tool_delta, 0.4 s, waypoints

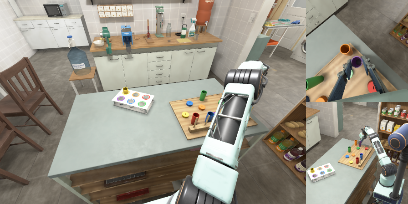R 552 560 703, 13 90 41, 96 0 -29, 37. Base. Camera 643, 0 67 74, 100 0 0

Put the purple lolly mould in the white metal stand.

R514464444502499495491 B500500500
